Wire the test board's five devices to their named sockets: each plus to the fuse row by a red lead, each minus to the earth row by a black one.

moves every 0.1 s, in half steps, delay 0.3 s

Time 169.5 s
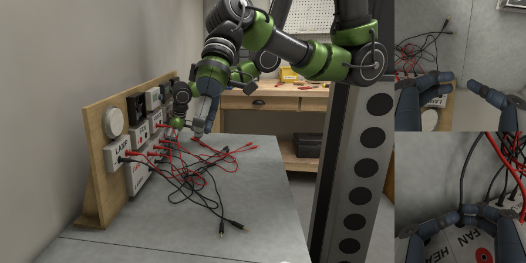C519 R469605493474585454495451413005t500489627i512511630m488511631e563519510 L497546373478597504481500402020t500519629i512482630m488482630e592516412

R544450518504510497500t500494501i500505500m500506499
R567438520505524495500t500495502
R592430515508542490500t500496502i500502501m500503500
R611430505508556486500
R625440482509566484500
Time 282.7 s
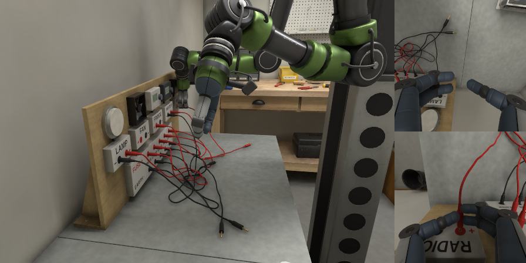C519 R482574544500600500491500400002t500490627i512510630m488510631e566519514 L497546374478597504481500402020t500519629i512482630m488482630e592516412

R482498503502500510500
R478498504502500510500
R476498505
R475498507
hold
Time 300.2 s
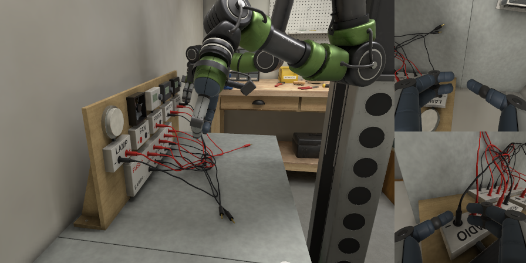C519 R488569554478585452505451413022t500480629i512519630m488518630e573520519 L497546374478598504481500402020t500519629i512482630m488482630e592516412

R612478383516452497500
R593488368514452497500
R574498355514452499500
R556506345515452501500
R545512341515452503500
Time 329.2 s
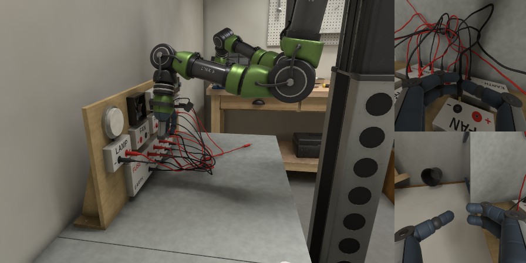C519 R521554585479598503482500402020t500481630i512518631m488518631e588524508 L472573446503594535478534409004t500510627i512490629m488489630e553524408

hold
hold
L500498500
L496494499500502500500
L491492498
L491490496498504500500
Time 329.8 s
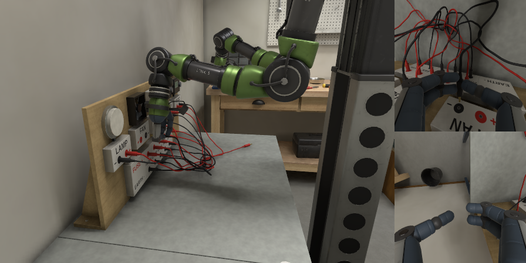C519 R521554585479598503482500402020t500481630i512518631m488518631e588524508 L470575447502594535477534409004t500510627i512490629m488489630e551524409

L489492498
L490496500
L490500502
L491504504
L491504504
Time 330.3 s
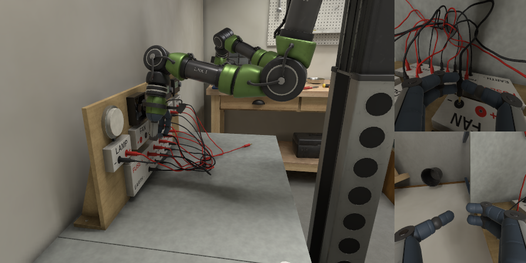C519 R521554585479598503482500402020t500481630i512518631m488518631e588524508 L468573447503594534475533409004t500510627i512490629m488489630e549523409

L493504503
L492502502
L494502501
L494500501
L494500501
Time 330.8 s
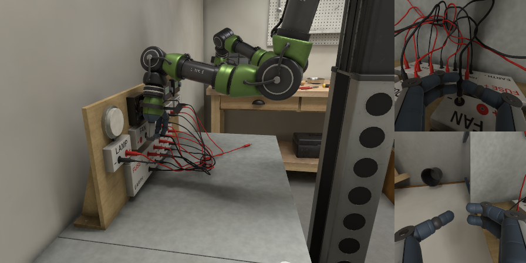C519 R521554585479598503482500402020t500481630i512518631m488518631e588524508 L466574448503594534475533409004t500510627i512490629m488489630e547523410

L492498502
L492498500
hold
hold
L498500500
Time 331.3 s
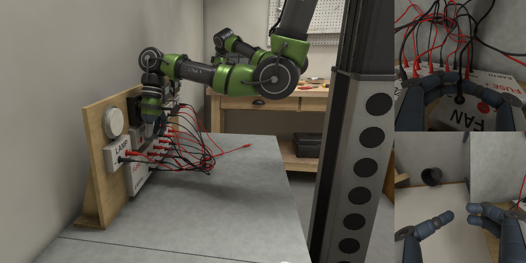C519 R521554585479598503482500402020t500481630i512518631m488518631e588524508 L464574448503594534475533409004t500510627i512490629m488489630e546523411

L502500500
hold
hold
hold
hold
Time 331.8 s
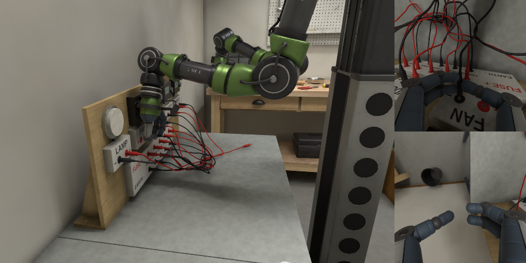C519 R521554585479598503482500402020t500481630i512518631m488518631e588524508 L464575448503594534475533409004t500510627i512490629m488489630e546523411

hold
L500498498502500500500t500488493i500510495m500511494
L496498499t500486491i500512494m500513493
L490496500502500502500m500514492
L486496501503500504500t500488492i500511494m500513493
L484498503t500490495i500509495m500511494
L484498503501500504500t500492496i500508496m500509495
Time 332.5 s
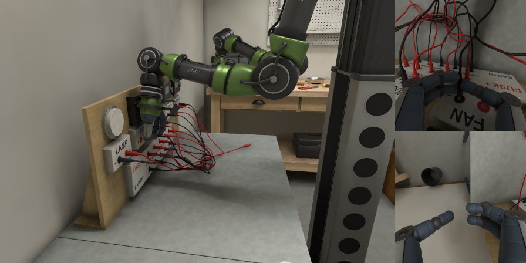C519 R521554585479598503482500402020t500481630i512518631m488518631e588524508 L464575448503594534476534409002t500509626i512490630m488489630e545523411

L482498503501498506500t500495498i500506497m500508496
L478496504t500497499i500504498m500506497
L476498505t500499501i500502499m500504498
L474498505
L478500504
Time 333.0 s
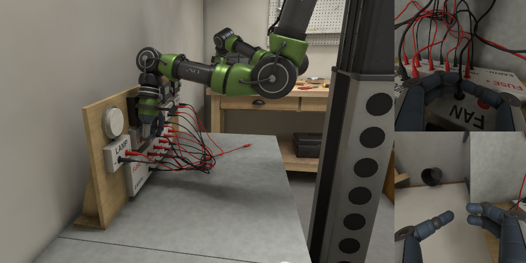C519 R521554585479598503482500402020t500481630i512518631m488518631e588524508 L462574449501594535475534409003t500509627i512490630m488489631e545522411

hold
hold
hold
hold
R509496492 L496502501i500503499m500502499
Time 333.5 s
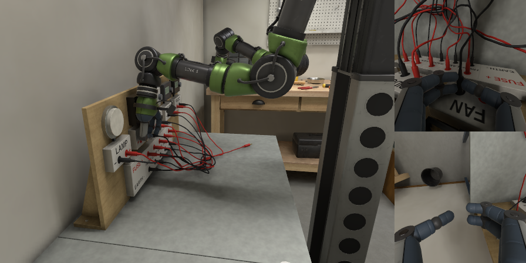C519 R522554585479598503482500402020t500481630i512518631m488518631e588524508 L460574449499593536475534409004t500510628i512488631m488489631e544522412

R518490486 L502502500t500499500i500501500m500501500
R527486481 Lt500501500i500499500m500499500
R530484478 L504498497t500502500i500498500m500498500
R534484477 L509484492t500504500i500497500m500496500
R534484477 L520466486500504500500t500505500i500496500m500495500
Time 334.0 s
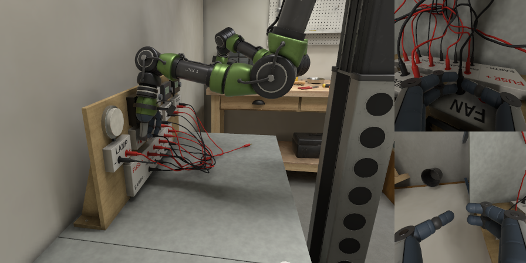C519 R524553584479598503482500402020t500481630i512518631m488518631e590524506 L460574449499593536475534409006t500511628i512488631m488489631e544522411

R536482477 L547452481498516500500t500506501i500496500m500495500
R536482477 L580448481494532501500
R536484475 L615456486490550502500t500503501
R536484477 L640464495489566504500
R534484477 L653478509489576504500
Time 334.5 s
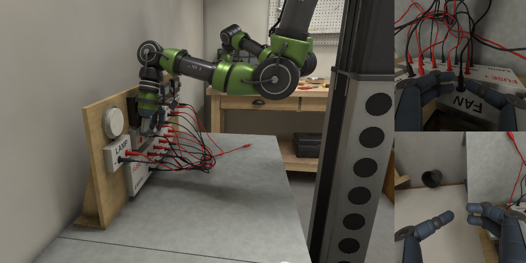C519 R530550579479598504482500402020t500481630i512518631m488518631e595523501 L466568447501594535469533411018t500517629i512483631m488483631e549523409

R533484479 L654490527489580506500
R521488484 L643508556489580506500
L632522583489580508500
L618534604492580510500
R502500500 L610542615494580509500
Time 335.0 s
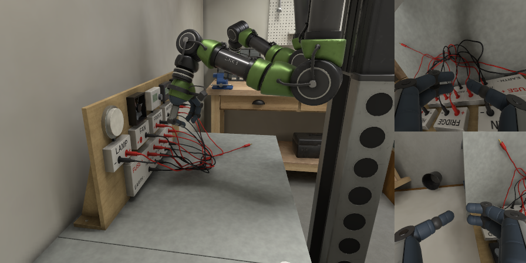C519 R536547575479598503482500402020t500481630i512518631m488518631e599522496 L495564449512597523428524435020t500519629i512482631m488482631e569524399

L607546620496580511500
L605546622498580511500
L605546622498580513500
L605548622500580512500
L599554623502582512500
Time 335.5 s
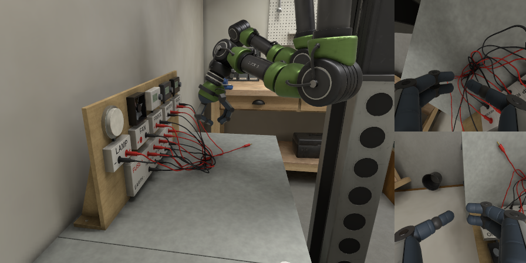C519 R537547575479598503482500402020t500481630i512518631m488518631e599522495 L517572471514599509403515483020t500519629i512482631m488482631e568524394

L593562623504582511500
L585572624504580511500
L581580623506580511500
L574582620508578511500
L567580613510574508500
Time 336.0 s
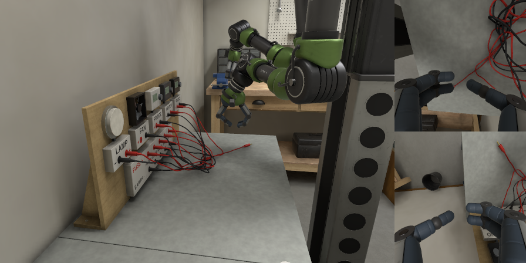C519 R537547575479598503482500402020t500481630i512518631m488518631e599522495 L537583496507600502408506538020t500519629i512482631m488482631e563524403

L558570599509564506500
L546558579509552504500
L530538551507534503500
hold
hold
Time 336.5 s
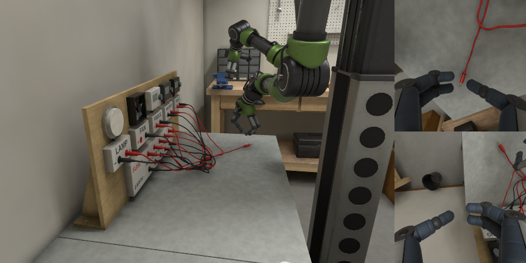C519 R537547575479598503482500402020t500481630i512518631m488518631e599522495 L549598517502600504437498578020t500519629i512482631m488482631e562523417

hold
hold
hold
hold
hold
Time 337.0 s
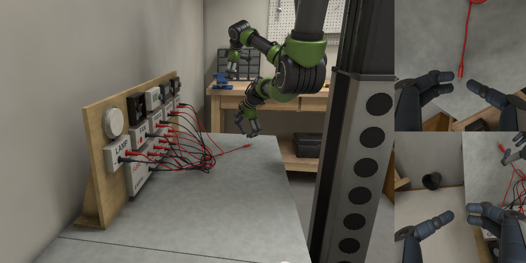C519 R537547575479598503482500402020t500481630i512518631m488518631e599522495 L551601521502600505443497582020t500519629i512482631m488482631e563523420

R501498496
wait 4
L500512500
L500526500500502500500
L498542500
L500548500
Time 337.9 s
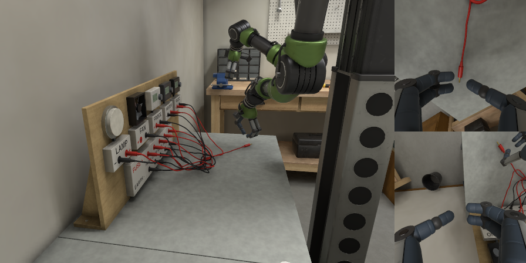C519 R537547574479598503482500402020t500481630i512518631m488518631e599522495 L551601521502600505443497582020t500519629i512482631m488482631e563523420

L500548500
L502546500500502500500
L500538500
L500530498
L500522498
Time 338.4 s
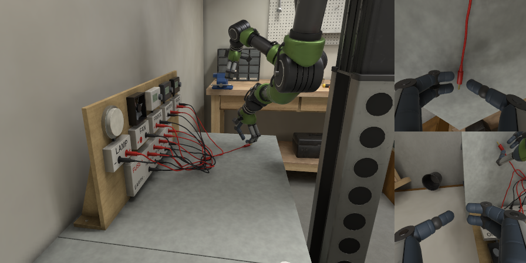C519 R537547574479598503482500402020t500481630i512518631m488518631e599522495 L551610521502600505444497583020t500519629i512482631m488482631e562522424

L502518498
hold
hold
Lt500501501
hold
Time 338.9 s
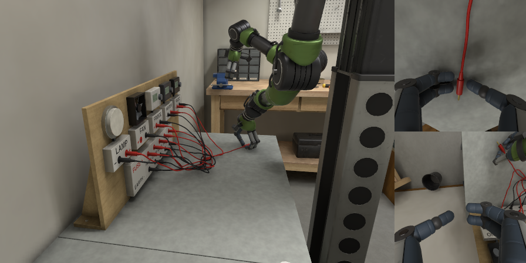C519 R537547574479598503482500402020t500481630i512518631m488518631e599522495 L551615521502600505444497583019t500518629i512482630m488482631e562522426

Li500499501
Lt500501502m500499500
Lt500496501i500504501m500505500
hold
Lt500496501i500504501m500505500
Lt500496501i500504501m500505500
Lt500496501i500504501m500505500
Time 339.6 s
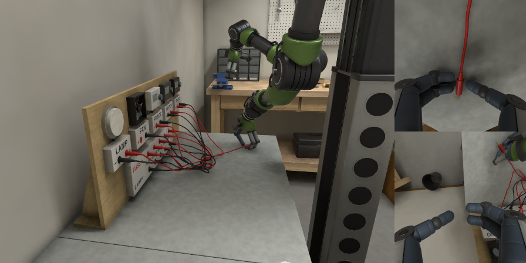C519 R537547574479598503482500402020t500481630i512518631m488518631e599522495 L551615522502600505444497583014t500516629i512485630m488485631e562522427

Lt500496501i500505501m500505500
Lt500501500i500502500m500500499
Lt500497498i500502499m500503498
Lt500493495i500505497m500506496
Lt500489493i500506496m500509495
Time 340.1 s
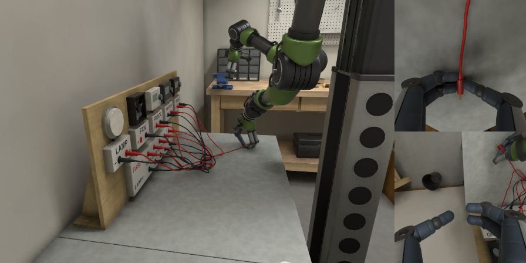C519 R537547574479598503482500402020t500481630i512518631m488518631e599522495 L551615522502600506444496583007t500513629i512489631m488489632e562522427

Lt500490495
hold
Li500506498
Lt500492496
hold
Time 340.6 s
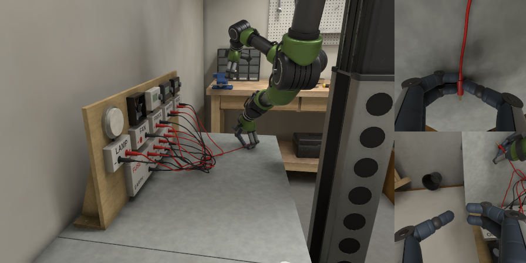C519 R537547574479598503482500402020t500481630i512518631m488518631e599522495 L551615522502600505444497583004t500511627i512490629m488490630e562522427

hold
L501490494
L500476488500496500500
L499458472500488498500
L498448449497476496500
L496450417495462493500
L493456391492448491500
L488464376492442491500
L481468371492438491500
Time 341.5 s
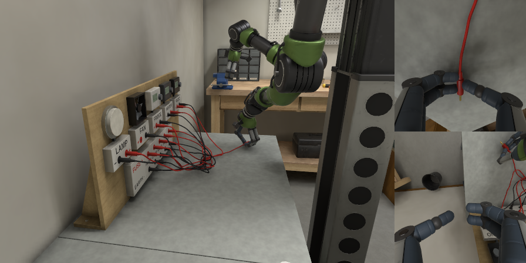C519 R537547575479598503482499402020t500481630i512518631m488518631e599522495 L551609517503600505438498578005t500511628i512490630m488490630e563523418

L473470371492438489500
L467470372494438489500
L459470373494438489500
L455472374496438489500
L452470377495438487500
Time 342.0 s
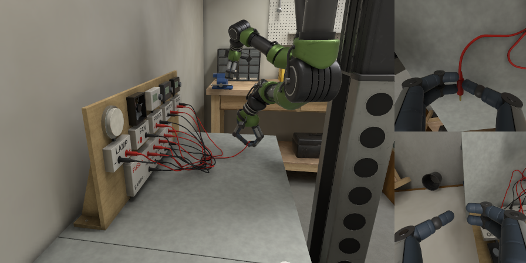C519 R537547574479598503482499402020t500481630i512518631m488518631e599522495 L547602492509600502412507547005t500511628i512490630m488490630e563524397

L450468379498438488500
L443462385498438488500
L436454392500438488500i500507496
L426446402502438487500
L418438414502438487500
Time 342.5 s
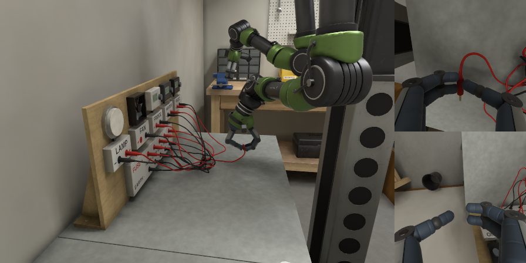C519 R537547574479598503482500402020t500481630i512518631m488518631e599522495 L538596467516598506401516506004t500511628i512490630m488490630e570521380

L414434423502438489500
L409432428504438489500
L405430431504438491500
L404432433506438491500
L397440440506438491500
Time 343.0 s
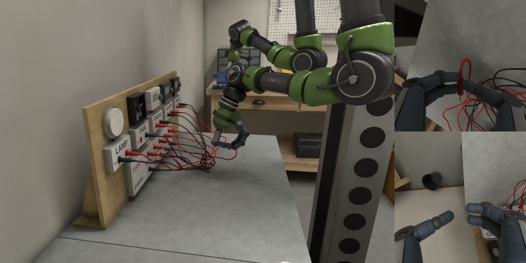C519 R537546574479598503482500402020t500481630i512518631m488518631e599522495 L522584449521597516410525464004t500511628i512490630m488490630e583520382

L388450448507438493500
L380466458509438492500i500508495
L374478469509438492500t500493497i500507495
L370490478509438494500t500493497i500507495
L371500488509440496500i500507495
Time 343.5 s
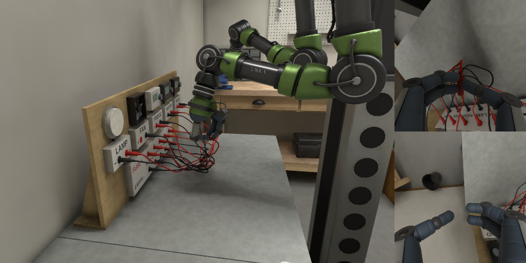C519 R537547574479598503482500402020t500481630i512518631m488518631e599522495 L501572437517594530436534431004t500511628i512490630m488490630e578523397

L384510498507450497500t500493497i500503500m500509495
L403520506506464499500m500510495
L427524512504480499500m500511495
L450526514t500493497i500501500m500512494
L474518511i500502500
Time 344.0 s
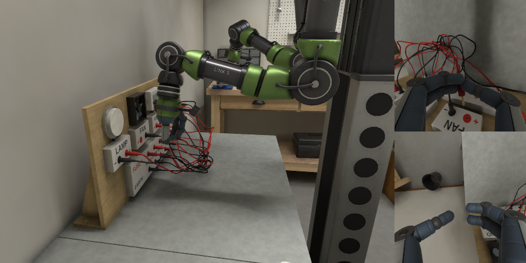C519 R537547574479598503482500402020t500481630i512518631m488518631e599522495 L476571435507591541469541414000t500509628i512497626m488490631e558524405

hold
L498502502t500492496m500513493
hold
hold
hold
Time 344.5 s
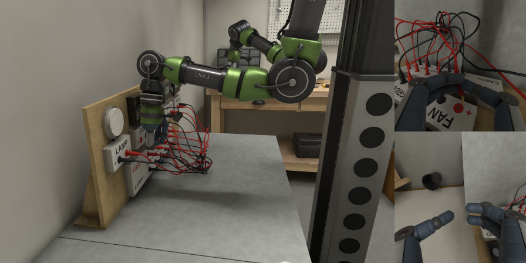C519 R537547574479598503482500402020t500481630i512518631m488518631e599522495 L467575437505590543475543413000t500508629i512498627m488490632e552524406

Li500502499m500514491
hold
L506498499
L512496498
L526494495
L539492492
L553492492498490500500
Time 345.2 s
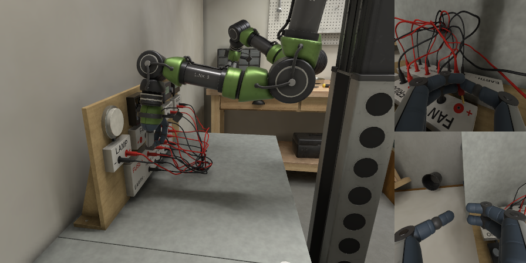C519 R537547574479598503482500402020t500481630i512518631m488518631e599522495 L467575437505590543475542413000t500508629i512499627m488490632e553524406

L562492492494476501500
L568496495490460502500
L571498497488450500500
L571504499486444501500
L569508501485442499500
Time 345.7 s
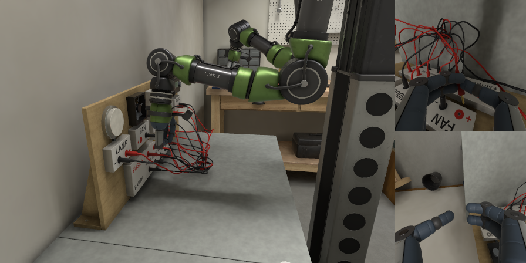C519 R537547574479598503482500402020t500481630i512518631m488518631e599522495 L476574436501591541481541411000t500508629i512499627m488490632e562524404

L570514503488440500500
L570518505493440505500
L572524504498440509500
L570530505502442512500
L568534505506440509500
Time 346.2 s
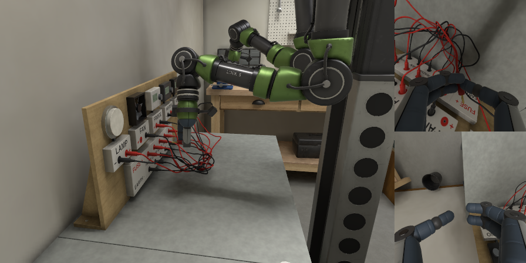C519 R537547574479598503482500402020t500481630i512518631m488518631e599522495 L489575436486594530517532407000t500508629i512499627m488490632e573524398

L562536504507440505500
L556538506508440498500
L552540506507440495500
L548540507508440490500
L544540506506440487500
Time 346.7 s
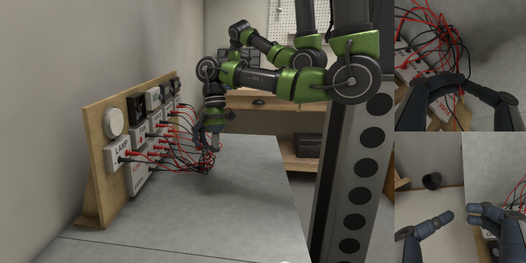C519 R537547574479598503482500402020t500481630i512518631m488518631e599522495 L503582437469593522552536422000t500508629i512499627m488490632e583521390

L542540506505442483500t500493496m500515490
L540540507502442479500
L538540507501444475500
L536542507499444474500
L534544506497446472500
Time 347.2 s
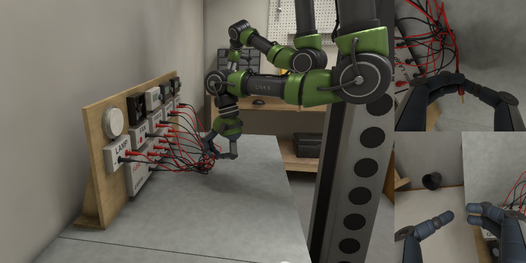C519 R537547574479598503482500402020t500481630i512518631m488518631e599522495 L512590438469594513581533452000t500508629i512499627m488490632e583521389

L530546506494448471500
L528550507492450467500
L524552508491450465500
L520554506492456469500
L515554503493466475500
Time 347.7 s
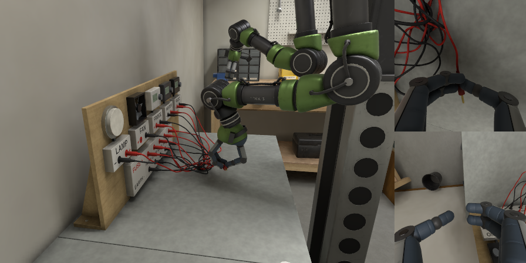C519 R537547574479598503482500402020t500481630i512518631m488518631e599522495 L519599439484599502598516486000t500508629i512499627m488490632e578523393

L511550502497478484500
L506542501498488492500
L506530499
L502516500
L502506500500500500500
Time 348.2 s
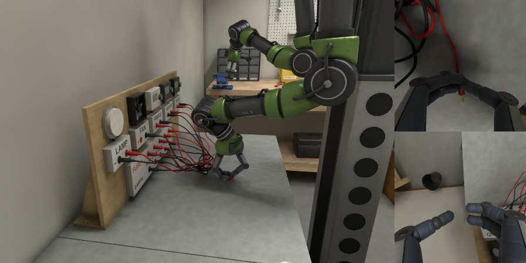C519 R537547574479598503482500402020t500481630i512518631m488518631e599522495 L523610440503600495599497512000t500508629i512499627m488490632e571524398

hold
hold
hold
Lt500495498m500512492
Lt500498500i500501500m500504498
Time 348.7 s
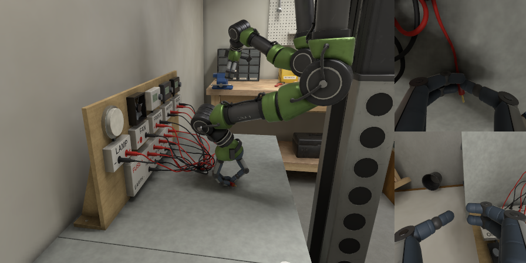C519 R537547574479598503482500402020t500481630i512518631m488518631e599522495 L523613440504600495599496513000t500508629i512499627m488490632e570524399

Lt500501500i500499500m500499500
Lt500502500i500498500m500498500
Lt500504500i500496500m500496500
Lt500507500i500490501m500494499
Lt500509500i500487502m500493499
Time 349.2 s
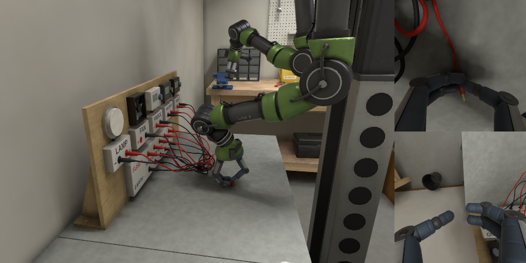C519 R537547574479598503482500402020t500481630i512518631m488518631e599522495 L523613440504600495599496513000t500509630i512498627m488489633e570524399

Lt500506500i500489503m500495499
Li500493502m500498499
Lt500501500i500496501
hold
hold
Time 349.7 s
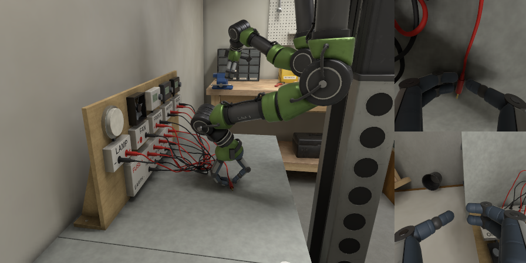C519 R537547574479598503482500402020t500481630i512518631m488518631e599522495 L523613440504600495599496513018t500518630i512485629m488482631e570524399

L501506496500506500500i500499501
L503512493500512500500
L503516493
L501514496
hold
L502508498500502502500
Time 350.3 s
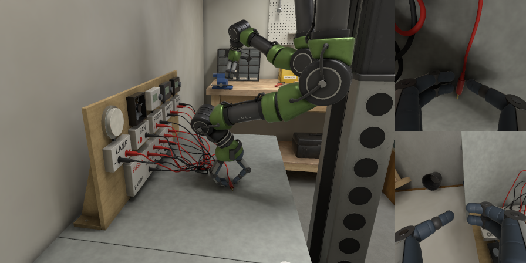C519 R537547574479598503482500402020t500481630i512518631m488518631e599522495 L523614440504600495600496509020t500519630i512482631m488482631e570524399

L502508498
hold
hold
Lt500497501i500503501m500504500
Lt500496501i500504501m500505500
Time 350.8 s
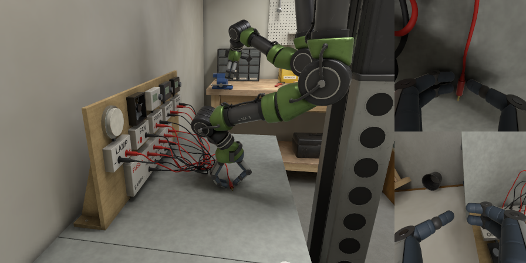C519 R537547574479598503482500402020t500481630i512518631m488518631e599522495 L523615440503600495600497507020t500519629i512482630m488482631e570524399

Li500504501m500505500
Lt500496501i500504501m500505500
Lt500496501i500504501m500505500
Lt500496501i500504501m500505500
Lt500502501i500504501m500500499
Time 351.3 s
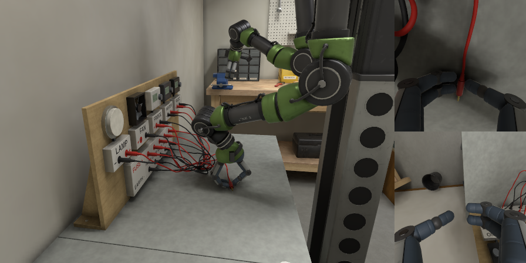C519 R537547574479598503482500402020t500481630i512518631m488518631e599522495 L523615440503600495600497507011t500515629i512486630m488487631e570524399

Lt500501500i500500501m500501499
Lt500497499i500502499m500504498
Lt500492496i500504498m500507497
Lt500489494i500506496m500509495
Li500506497m500508496
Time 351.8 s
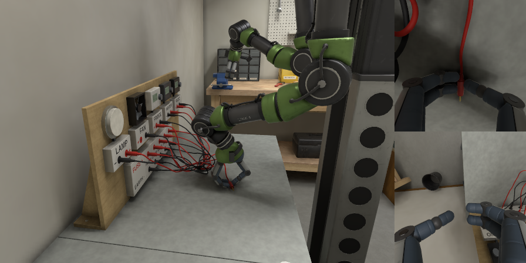C519 R537547574479598503482500402020t500481630i512518631m488518631e599522495 L523615440503600495600497507007t500514628i512490630m488489631e570524399

hold
Lt500492496m500508496
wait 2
L502494491
L501484484
L497472474496502503500
L491462465495504507500
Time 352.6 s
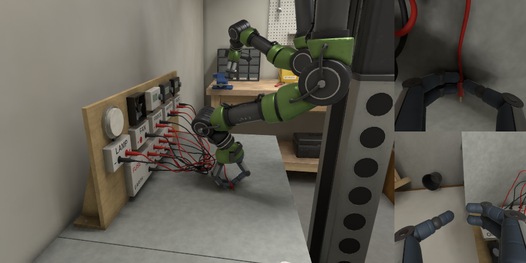C519 R537547574479598503482500402020t500481630i512518631m488518631e599522495 L523615440503600495600497507004t500512627i512490629m488490630e570524399

L485456456493508516500
L482454448492510522500
L479454445491512526500
L477454443489512527500
L473454442489512527500
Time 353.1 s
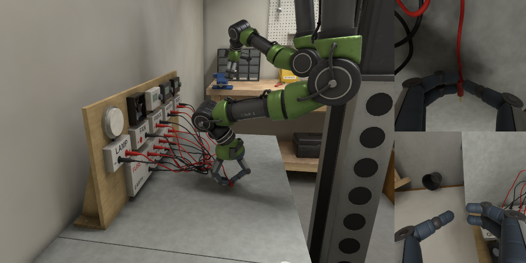C519 R537547574479598503482500402020t500481630i512518631m488518631e599522495 L521608432496600492600504503004t500512627i512490629m488490630e576523396

L471454443489514527500
L469454443488514525500
L467456445488514523500
L465456446485514519500
L465456446485514517500
